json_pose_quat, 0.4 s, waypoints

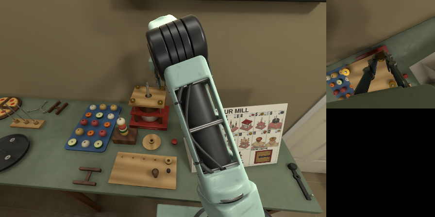R 645 190 215, 19 -4 -98, -17 -98 1, 27. Base. Head 4 46. Camera 1 141 707, 69 5 -72, 7 -100 0
{"arm": {"position": [0.645, 0.190, 0.215], "rotation": [0.013, 0.991, -0.087, 0.097], "gripper": 0.027}, "base": [0.000, 0.000, 0.000], "head": [0.071, 0.804]}

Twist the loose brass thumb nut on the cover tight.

{"arm": {"position": [0.645, 0.189, 0.216], "rotation": [0.048, 0.869, -0.485, 0.091], "gripper": 0.020}}
